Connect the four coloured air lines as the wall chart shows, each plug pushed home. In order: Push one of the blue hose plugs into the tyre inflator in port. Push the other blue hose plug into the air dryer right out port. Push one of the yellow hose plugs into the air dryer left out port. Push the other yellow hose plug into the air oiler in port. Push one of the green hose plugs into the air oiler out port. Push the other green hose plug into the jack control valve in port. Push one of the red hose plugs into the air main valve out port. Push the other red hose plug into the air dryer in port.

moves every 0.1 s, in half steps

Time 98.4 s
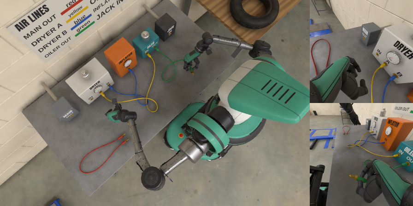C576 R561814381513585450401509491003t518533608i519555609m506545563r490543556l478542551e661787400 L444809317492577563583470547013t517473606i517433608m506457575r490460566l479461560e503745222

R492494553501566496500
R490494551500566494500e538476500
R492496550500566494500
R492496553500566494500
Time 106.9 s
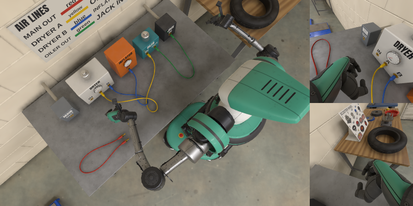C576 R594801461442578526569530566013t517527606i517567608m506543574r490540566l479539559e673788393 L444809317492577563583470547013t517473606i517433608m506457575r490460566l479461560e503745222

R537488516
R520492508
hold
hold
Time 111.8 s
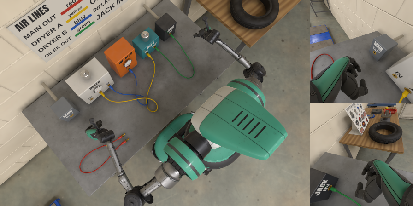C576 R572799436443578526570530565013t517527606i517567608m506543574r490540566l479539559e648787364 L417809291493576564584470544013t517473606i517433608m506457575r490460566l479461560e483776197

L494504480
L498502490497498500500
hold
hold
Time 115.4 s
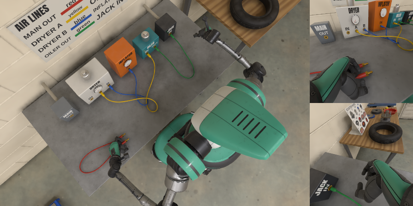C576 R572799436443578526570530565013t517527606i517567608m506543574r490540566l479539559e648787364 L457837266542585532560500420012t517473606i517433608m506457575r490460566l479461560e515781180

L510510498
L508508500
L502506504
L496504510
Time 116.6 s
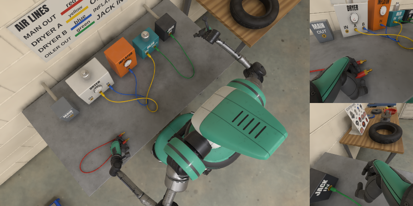C576 R572799436443578526570530565013t517527606i517567608m506543574r490540566l479539559e648787364 L458840268542585532560500420012t517472606i517433608m506456574r490460566l479461560e515782181

L500504500
L503506500
L503506500
Lm500500502
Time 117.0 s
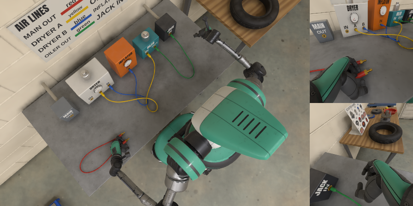C576 R572799436443578526570530565013t517527606i517567608m506543574r490540566l479539559e648787364 L458840268542585532560500420012t518472606i517433607m506456573r490460566l479461560e515783181

hold
hold
L499502504t500496501i501505501m500500501
L497498506
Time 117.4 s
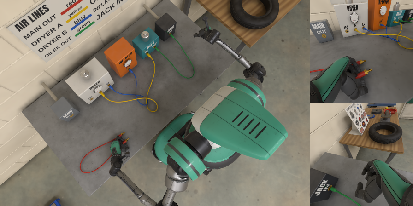C576 R572799436443578526570530565013t517527606i517567608m506543574r490540566l479539559e648787364 L458840268542585532560500420009t518471606i518436608m506457574r490460566l479461560e515783181

L497498506t500496500
Li500505500
Lt500498500i500506500
L500498500t500498500
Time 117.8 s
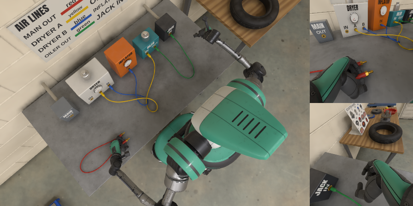C576 R572799436443578526570530565013t517527606i517567608m506543574r490540566l479539559e648787364 L458839269542585532560500420004t517468607i518441609m506457574r490460566l479461560e514783181

Lt500497498i501505497l500500499
Lt502487493i503514491m500500497r500500498l500500498
Lt503478487i505521485r500500497l501500497
Lt503476486i505522484m500500497
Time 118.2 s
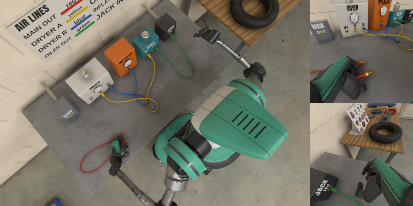C576 R572799436443578526570530565013t517527606i517567608m506543574r490540566l479539559e648787364 L458839269542585532560500420001t518466606i519443607m506457572r490460564l479461558e514783181

Lm500500497r500500497l501499497
Li505521485m500500497r500500497
Lm500500497l500500498
Lm500500497r500500497l500500498
L500496500
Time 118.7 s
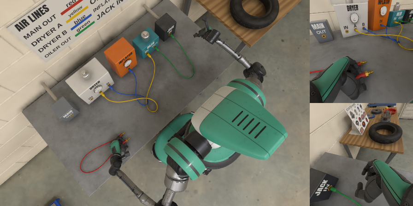C576 R572799436443578526570530565013t517527606i517567608m506543574r490540566l479539559e648787364 L458839269542585532560500420001t517466606i519443608m507457568r490460560l479460555e514783181

L499480501t503477485m500500497r500499497l500499498
L496460502500498500500
L485434505500492500500m500500497r500499498l500499498
L473416508499482499500e490474488
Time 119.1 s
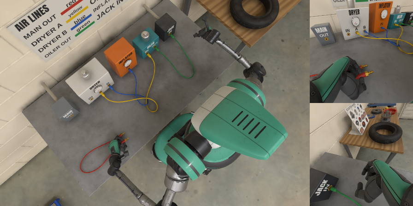C576 R572799436443578526570530565013t517527606i517567608m506543574r490540566l479539559e648787364 L456832269541585533562500422001t517466606i518443608m507456565r490459557l478459552e514781180

L454414514497464497500
L438424519494448497500i505522484m500499499r500499499l500499499
L423444523494440497500
L416462525496438496500
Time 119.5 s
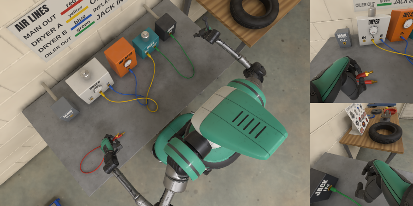C576 R572799436443578526570530565013t517527606i517567608m506543574r490540566l479539559e648787364 L444817273531586541584496446001t517466606i519443608m507456563r490458556l478458551e509776179

L410478528496436493500
L409488530496436493500e427480528
L409494530496434493500e420472535
L412498527497436494500e418464541
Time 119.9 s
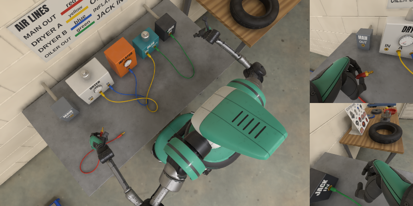C576 R572799436443578526570530565013t517527606i517567608m506543574r490540566l479539559e648787364 L425814279515586549599489489001t517466606i519443608m507456563r490458556l478458551e494772184

L427500522497448497500e430462536
L447504516497462497500
L459504514498470496500e448448528
L461504510498472496500e453448530
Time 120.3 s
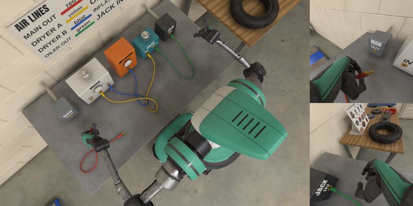C576 R572799436443578526570530565013t517527606i517567608m506543574r490540566l479539559e648787364 L412814283502586551597486519001t517466606i519443608m507456563r490458556l478458551e481763191

L455504507500470497500e466486534
L452504510500466497500e481548543
L452508518500464497500e490588560
L453510521500466497500e494596574
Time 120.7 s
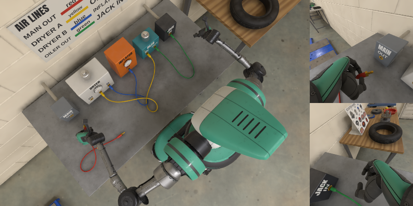C576 R572799436443578526570530565013t517527606i517567608m506543574r490540566l479539559e648787364 L402815285493586550590484541001t517466606i519443608m507456563r490458556l478458551e476769200

L446522528500462497500
L437540534501456496500
L443548540500462497500
L459554535500476497500
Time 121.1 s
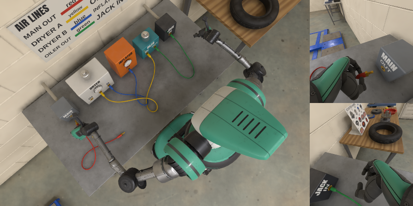C576 R572799436443578526570530565013t517527606i517567608m506543574r490540566l479539559e648787364 L390822292483587547575480563001t517466606i519443608m507456563r490458556l478458551e474783220

L474548525500488500500
L485538516
L492522509
L497510503
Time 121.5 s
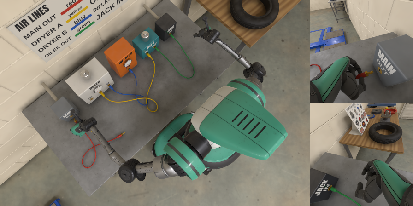C576 R572799436443578526570530565013t517527606i517567608m506543574r490540566l479539559e648787364 L386830296481587546571480567001t517466606i519443608m507456563r490458556l478458551e473786229

hold
hold
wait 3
L500500497
hold
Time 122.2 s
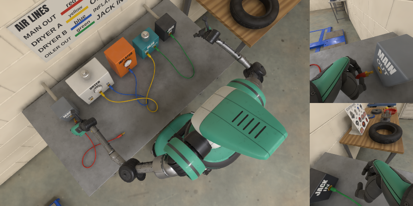C576 R572799436443578526570530565013t517527606i517567608m506543574r490540566l479539559e648787364 L385830296480587546571480567001t517466606i519443608m507456563r490458556l478458551e473786229

L499498499
L500498500
hold
hold
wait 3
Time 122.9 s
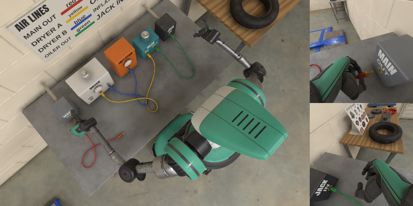C576 R572799436443578526570530565013t517527606i517567608m506543574r490540566l479539559e648787364 L385830295480587546571480567001t517466606i519443608m507456563r490458556l478458551e473786229

L496502507497496497500
L493506516494490495500
L489504523493488493500
L485502522493490496500
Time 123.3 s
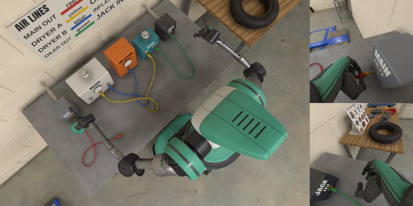C576 R572799436443578526570530565013t517527606i517567608m506543574r490540566l479539559e648787364 L384831299481589542566480572001t517466606i519443608m507456563r490458556l478458551e472786236

L485498519
L489498514499498499500
L490496510
L490494507
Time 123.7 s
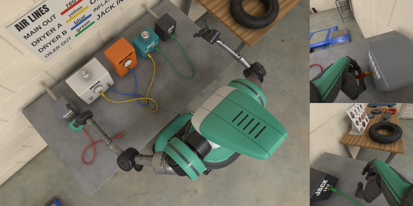C576 R572799436443578526570530565013t517527606i517567608m506543574r490540566l479539559e648787364 L381831301482590540565480573001t516465606i519443608m507456563r490458556l478458551e471784243

L490496507
L492496509
Lt506478485m500499500r499499500
hold
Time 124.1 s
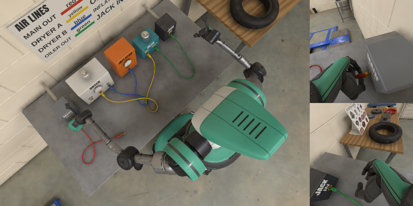C576 R572799436443578526570530565013t517527606i517567608m506543574r490540566l479539559e648787364 L380831302481590540565480574001t515465606i519443608m507455563r490458556l478458551e471783244

hold
L492496512
L488496516
L485496522
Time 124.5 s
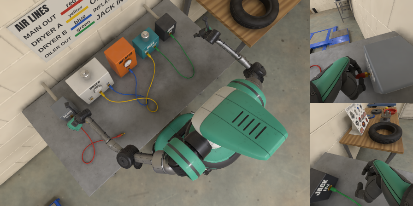C576 R572799436443578526570530565013t517527606i517567608m506543574r490540566l479539559e648787364 L380831303482590540565480574001t515465606i519443608m507455563r489457556l478458551e470783246

L485496522t505477485i505523484
L482496525
L480496527
hold
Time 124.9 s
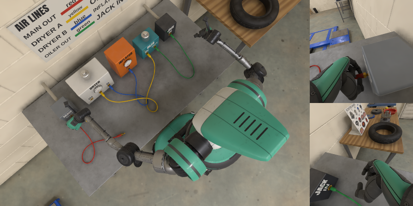C576 R572799435442577526569530565013t517527606i517567608m506543574r490540566l479539559e648787364 L379831304481590540564481574001t510464605i518443608m507455563r489457556l478458551e470781250

hold
L492498514
L497498509
L502498504
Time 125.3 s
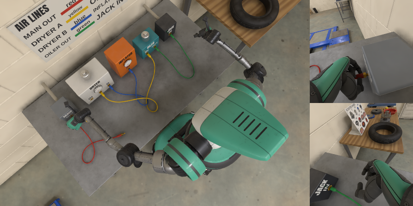C576 R572799435443578526570530565013t517527606i517567608m506543574r490540566l479539559e648787364 L379830304481590540564481574001t511464605i518443608m507455563r489457556l478458551e470782249

L503498500
L501498501
hold
hold
hold
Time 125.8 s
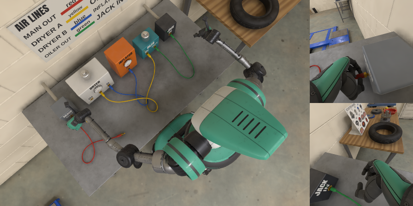C576 R572799436443578526570530565013t517527606i517567608m506543574r490540566l479539559e648787364 L379830303481590540565480574001t512465605i519443608m507455563r489457556l478458551e470782247

L493498516
L489496526
L489496526
hold
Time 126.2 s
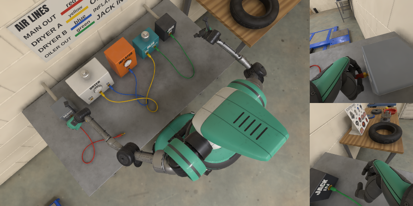C576 R572799435442578526569530566013t517527606i517567608m506543574r490540566l479539559e648787364 L379830304481590540564481574001t511464605i518443608m507455563r489457556l478458551e470781250

hold
hold
L491496524
L488496527
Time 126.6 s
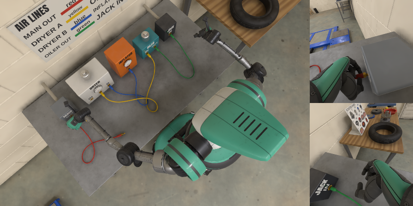C576 R572799435442578526569530565013t517527606i517567608m506543574r490540566l479539559e648787364 L379830304481590540564481574000t510464605i518442608m507455563r489457556l478458551e470781250

hold
L489496526
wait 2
L491496527
hold
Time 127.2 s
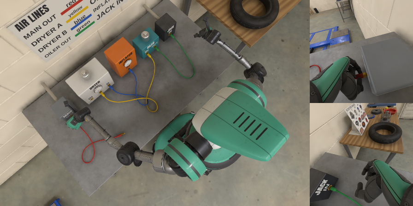C576 R572799435442578526570530565013t517527606i517567608m506543574r490540566l479539559e648787364 L378830304481590540564481575000t510464605i518442608m507455563r489457556l478458551e470781251

L492496529
hold
hold
hold
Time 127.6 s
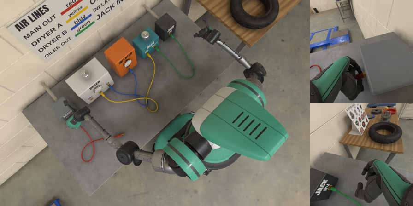C576 R572799435443578526570530565013t517527606i517567608m506543574r490540566l479539559e648787364 L378830305481590540564481575001t511464605i518442609m507455563r489457556l478458551e470781251

hold
L494496524
L492496526
hold
hold
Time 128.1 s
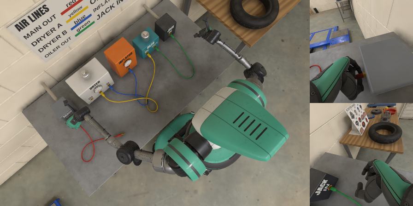C576 R572799435442578526570530565013t517527606i517567608m506543574r490540566l479539559e648787364 L378830305481590540564481575001t511464605i518442609m507455563r489457556l478458551e470781252

hold
L493498516
L495498506
L497500503
L499500504
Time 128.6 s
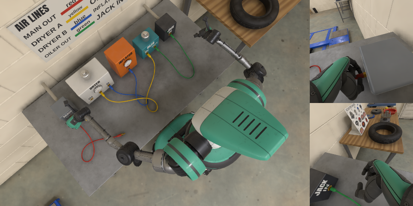C576 R572799436443578526570530565013t517527606i517567608m506543574r490540566l479539559e648787364 L378830305481590540565481574001t512464605i518442609m507455563r489457556l478458551e470781250

L499500504500502500500
hold
hold
hold
L501500501
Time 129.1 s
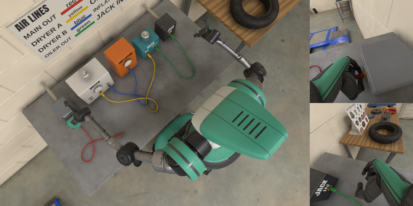C576 R572799436443578526570530565013t517527606i517567608m506543574r490540566l479539559e648787364 L378830305481590540565481574001t512464605i519443609m507455563r489457556l478458551e470782250

L503500497
L503500497
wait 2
L503500497
hold
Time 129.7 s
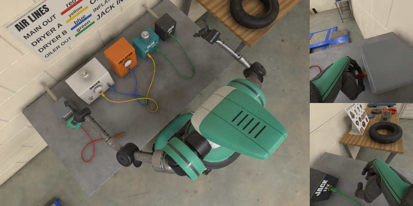C576 R572799436443578526570530565013t517527606i517567608m506543574r490540566l479539559e648787364 L378830305481590540565481573001t513465606i519443609m507455563r489457556l478458551e470782248

hold
Lt505482489i504519487
Lt502493497i501507497
L501500499t500501500i500500501
L501496496t500501500i500499500
L510486490t500502499i500499499e497498477
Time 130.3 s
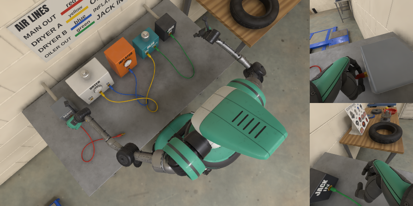C576 R572799436443578526570530565013t517527606i517567608m506543574r490540566l479539559e648787364 L379830304481590540565481573003t513466607i518441610m507455563r489457556l478458551e470782248

L518470481500502500500t500502500i500499499
L533450465500508500500t500505500i499494498m500501502r500501501l500501501
L548442455500520500500t502506500i499492499m500501505r500502504l500500503
L562452451500542503500t503504500i499494499m500500506r500501503l500501504
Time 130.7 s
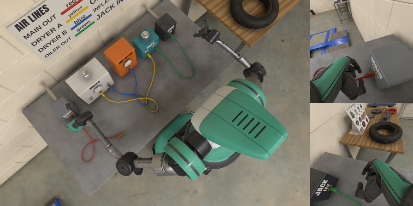C576 R572799436443578526570530565013t517527606i517567608m506543574r490540566l479539559e648787364 L385822298483590541570481569010t513471606i518435608m507456565r490458558l478459552e471783234

L571472457500564506500t503502500m500500506r500501507l501502506
L573488464502574507500m500500506
L570492470502578507500m500501505l501500502e523438373
L569496474503578506500t501500500r500500502l500500502
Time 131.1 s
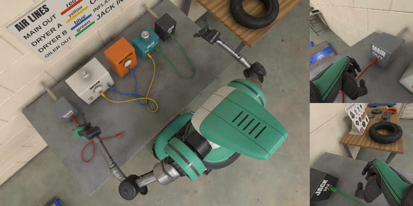C576 R572799436443578526570530565013t517527606i517567608m506543574r490540566l479539559e648787364 L400818290499589546595486529013t516473606i517433608m507456573r490459564l478460558e476776207

L567496475504576507500r500500502
L562498481506568505500i500501500e515416437
L555498486506562503500l501501501e526472458
L552500483506560503500e534516469
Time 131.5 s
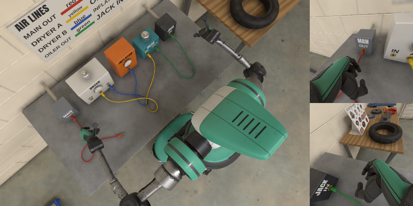C576 R572799436443578526570530565013t517527606i517567608m506543574r490540566l479539559e648787364 L413818287517588544598490481013t517473606i517433608m507456574r490459566l478461559e480762193

L555502477507566504500e539534473
L559504476507572504500e535538483
L562508476509574503500
L564510478510574501500
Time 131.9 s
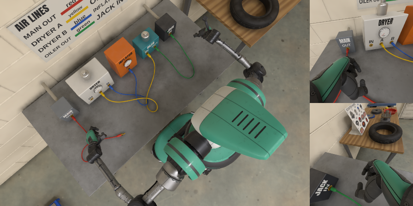C576 R572799436443578526570530565013t517527606i517567608m506543574r490540566l479539559e648787364 L426818282535587535577495436013t517473606i517434608m507456574r490460566l479461560e487769189

L564516478508572500500
L562524478507564498500
L557540480506550497500
L546548483503534497500
